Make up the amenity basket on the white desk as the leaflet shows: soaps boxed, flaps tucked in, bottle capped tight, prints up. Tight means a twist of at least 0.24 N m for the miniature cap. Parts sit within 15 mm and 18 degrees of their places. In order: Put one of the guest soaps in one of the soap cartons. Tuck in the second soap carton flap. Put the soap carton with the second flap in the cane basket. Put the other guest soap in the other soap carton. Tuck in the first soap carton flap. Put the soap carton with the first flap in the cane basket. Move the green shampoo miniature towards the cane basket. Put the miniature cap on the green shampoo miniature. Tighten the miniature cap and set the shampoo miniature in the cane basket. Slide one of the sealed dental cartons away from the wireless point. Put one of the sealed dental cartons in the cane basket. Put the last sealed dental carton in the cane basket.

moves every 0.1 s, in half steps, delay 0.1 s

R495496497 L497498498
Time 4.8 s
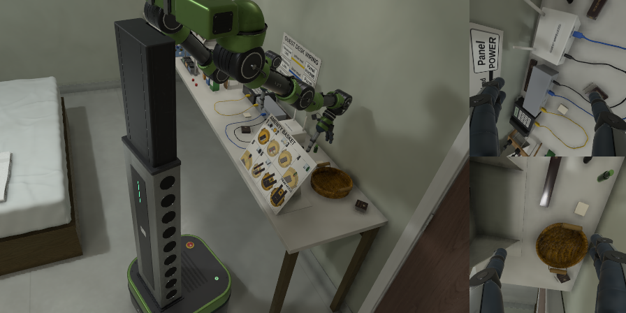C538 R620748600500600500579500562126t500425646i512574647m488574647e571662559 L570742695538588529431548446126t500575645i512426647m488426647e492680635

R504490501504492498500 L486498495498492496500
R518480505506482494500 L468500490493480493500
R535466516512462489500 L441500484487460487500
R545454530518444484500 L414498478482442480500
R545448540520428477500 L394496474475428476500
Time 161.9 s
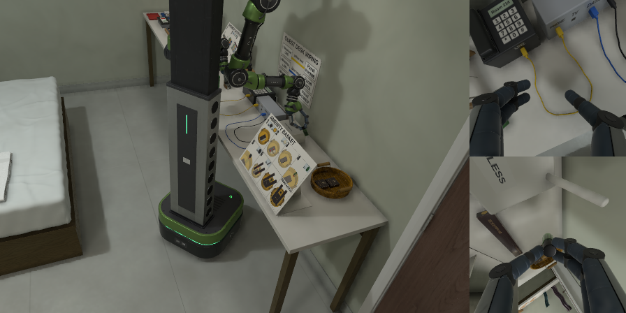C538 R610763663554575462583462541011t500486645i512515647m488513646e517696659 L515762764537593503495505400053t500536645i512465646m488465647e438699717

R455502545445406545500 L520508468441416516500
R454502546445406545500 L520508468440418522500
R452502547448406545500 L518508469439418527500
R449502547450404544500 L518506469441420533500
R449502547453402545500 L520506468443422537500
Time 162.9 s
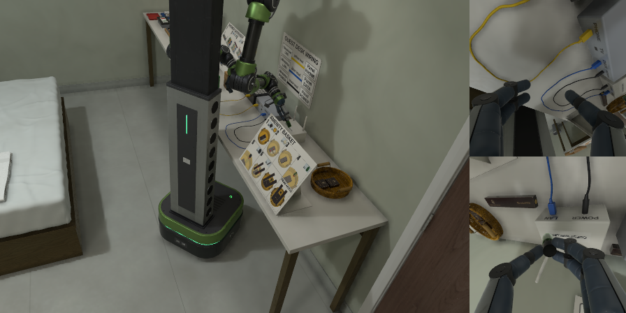C538 R590765684547585478462542583011t500486645i512515647m488513646e526692636 L523766750514589457594474476053t500536645i512465646m488465647e440699720

R443504548468392535500 L537526438468436547500
R441504550471390533500 L533530441480456532500
R439504553477388531500 L524528452489474516500
R434506557482386528500 L511520469496490505500
R429508560487386528500
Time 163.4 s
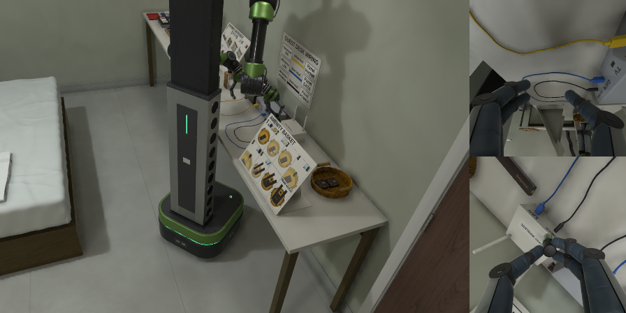C538 R578766695538592492410539519011t500486645i512515647m488513646e538687622 L530771739509583445599499513053t500536645i512465646m488465647e440699721

R424510563492384524500
R418512565497384521500
R411514569505382516500t500511496i500488496
R404518573511384514500
R397518576519392511500
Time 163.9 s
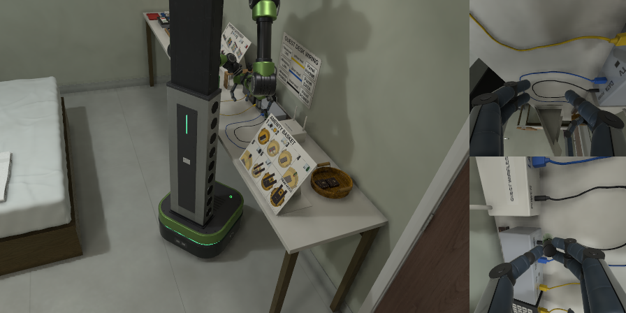C538 R562769709522597513423525442011t500486645i512515647m488513646e548682614 L530772738509583445599499514053t500536645i512465646m488465647e440699720

R391518578525404513500
R389516571529430515500
R392514565528456518500
R408512550524478518500
R429508534516492514500 L500500500
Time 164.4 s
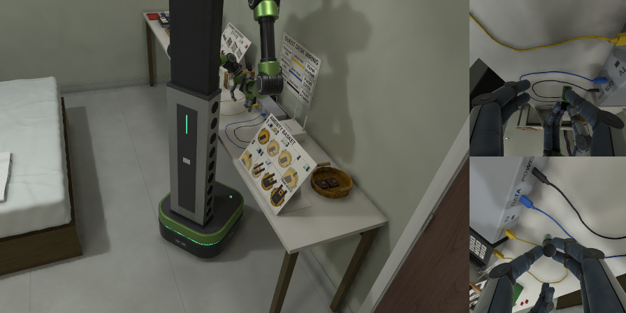C538 R540772724501593536462534414011t500486645i512514647m488513646e558683620 L530772738509583445599499514053t500536645i512465646m488465647e440699720

R457504518508498509500
R477500508
hold
R496498498501500502500
hold
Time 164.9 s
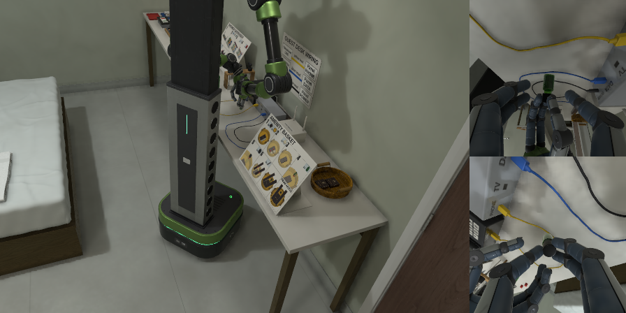C538 R532773728496591540462536415011t500486645i512514647m488513646e563685624 L530772738509583445599499514053t500536645i512465646m488465647e440699720

R499500498
hold
hold
hold
hold
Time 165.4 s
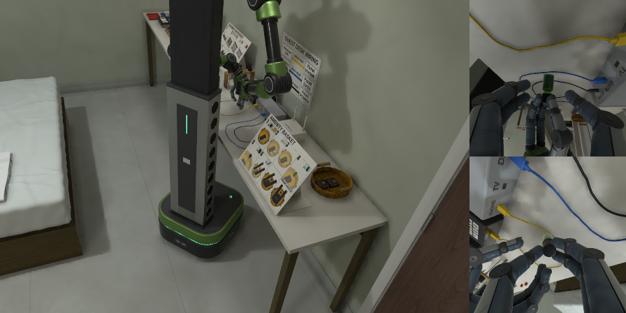C538 R532773728495591541462536415011t500486645i512514647m488513646e562685624 L530772738509583445599499514053t500536645i512465646m488465647e440699720

L501514490
L503530482
L506542472
L506544472
L506536477
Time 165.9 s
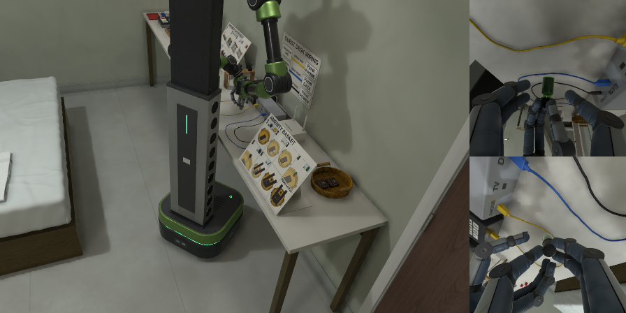C538 R532773728495591541462536415011t500486645i512514647m488513646e562685624 L531777735509583445599499514053t500536645i512465646m488465647e441699721

L502526484
hold
hold
L499500498
hold
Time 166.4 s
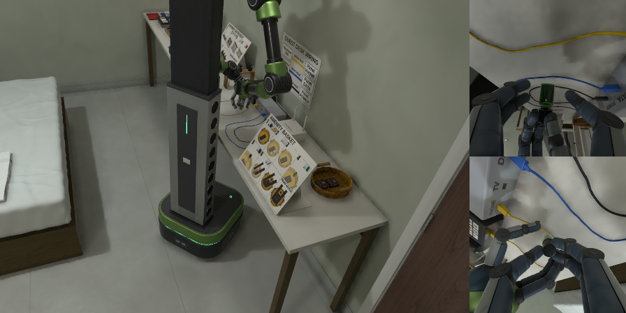C538 R532773728495591541462536415011t500486645i512514647m488513646e562685624 L532781732509583445599499514053t500536645i512465646m488465647e442699722

Ri500487494m500492497 Lt500495500i500505500m500505500
hold
Lt500495500i500505500m500505500
Lt500496500i500505500m500505500
Lt500496500i500505500m500505500
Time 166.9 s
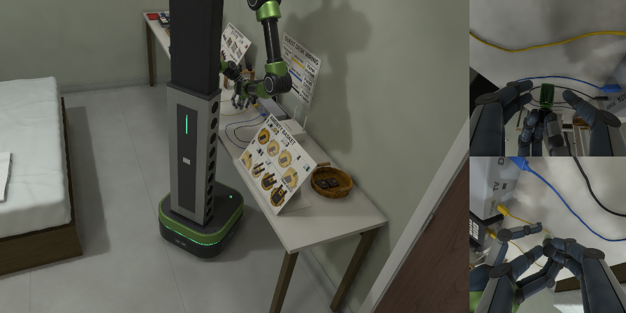C538 R532773728495591541462536415011t500486645i512514646m488513646e562685624 L532781732509583445599499514044t500531645i512470646m488470647e442699722

Lt500496500i500505500m500505500
Lt500496500i500505500m500505500
Lt500496500i500505500m500505500
Lt500496500i500505500m500505500
Lt500496500i500505500m500505500
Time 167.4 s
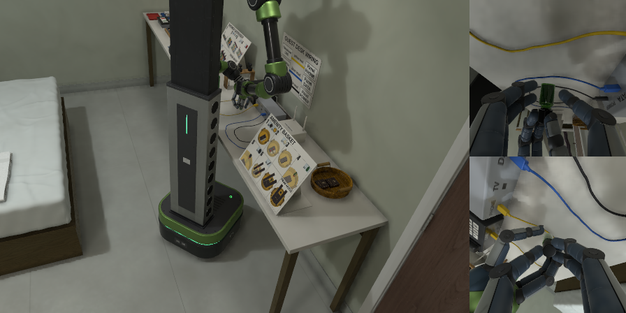C538 R532773728495591541462536415011t500486645i512514646m488513646e562685624 L532781732509583445599499514031t500525645i512477646m488476647e442699722

Lt500496500i500505500m500505500
Lt500496500i500505500m500505500
Lt500496500i500505500m500505500
Lt500496500i500505500m500506500
Lt500499500i500501500m500501500
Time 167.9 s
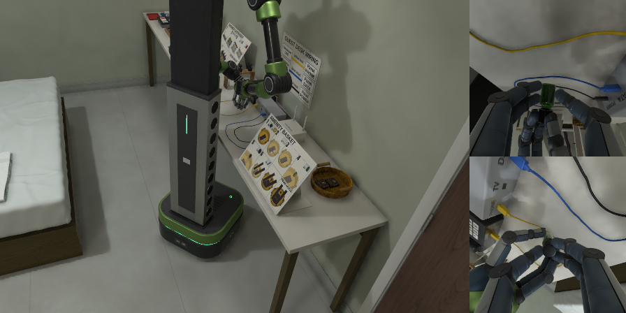C538 R532773728495591541462536415011t500486645i512514646m488513646e562685624 L532781732509583445599499514019t500520645i512483647m488483647e442699722

Ri500488495 Lt500488495i500509496m500510496
R498498501 Lt500476488i500519491m500520491
Lt500467481i500527487m500527486
hold
R499500498 Li500526488m500526487
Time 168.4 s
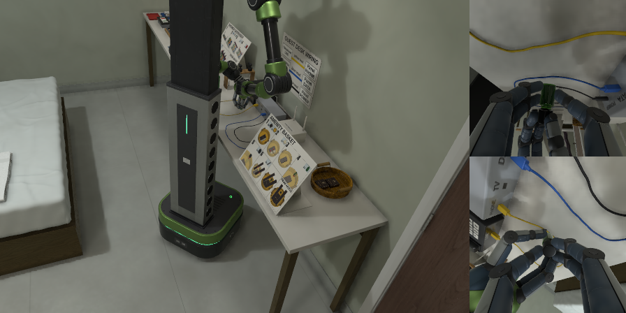C538 R532773728495591541462536415011t500486645i512514646m488513646e562685624 L532781732509583445599499514014t500516644i512485646m488486646e442699722

Lt500470483
hold
hold
hold
R500500500497546518500t500514494i500487495m500491497
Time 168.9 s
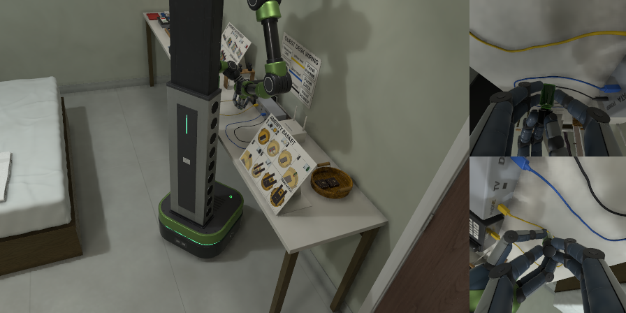C538 R532773728495591541462536415011t500486645i512514646m488513646e562685624 L532781732509583445599499514014t500516644i512485646m488486646e442699722

R501502502494590539500t500519491i500483493m500487495
R500502500494624556500t500520490m500486494
R500502500493636559500
R499502498491640560500t500519491i500482492
R499504498491640560500
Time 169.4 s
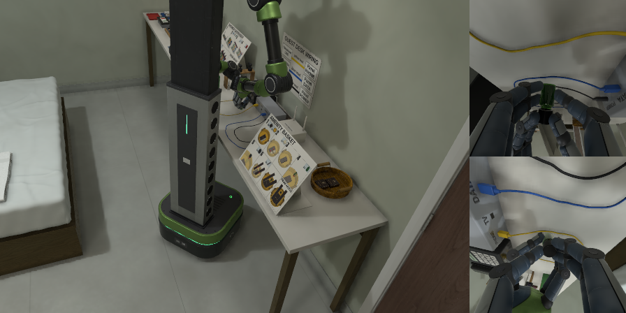C538 R533773728495591541409513461010t500487644i512514646m488513646e562689634 L532781732509583445599499514014t500516644i512485646m488486646e442699722

R498504497492640562500
R500502496492640562500
R499502498492640562500
R499502498491640563500
R498502501491640563500
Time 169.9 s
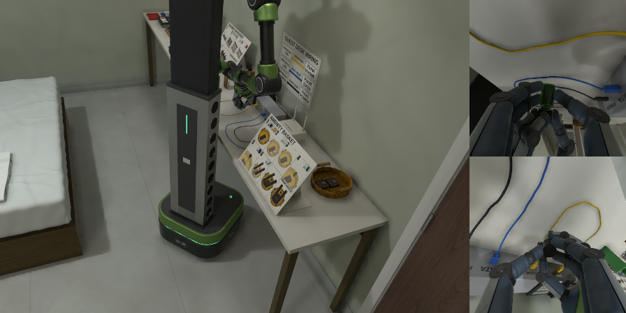C538 R533774727495591542416474548010t500487644i512514646m488513646e552693637 L532782732509583445599499514014t500516644i512485646m488486646e442699722

R497502499491640563500
R496500500492640562500
R497500499492638562500
R497500499492640562500
R497502499493640564500
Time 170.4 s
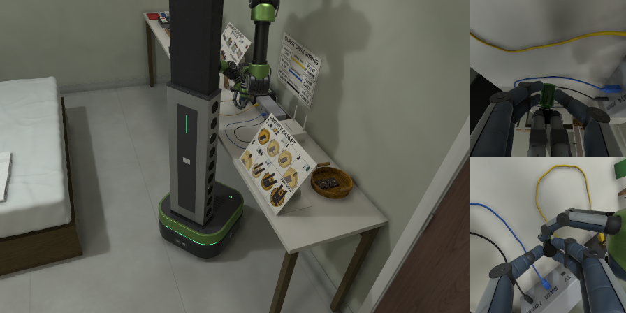C538 R532774727496591541522461590010t500487644i512514646m488512646e538694637 L532782732509583445599499514014t500516644i512485646m488486646e442699722

R498502501495640563500
R498502501496632560500
R498500501497596543500
hold
R500502500501520509500
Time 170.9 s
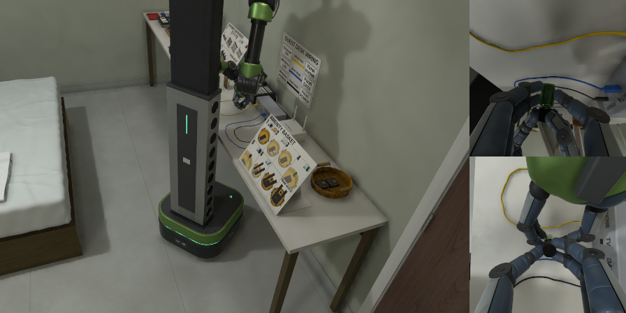C538 R531774727495592540593489536010t500487644i512514646m488512646e529692633 L532781732509583445599499514014t500516644i512485646m488486646e442699722

hold
R502502499
hold
hold
hold
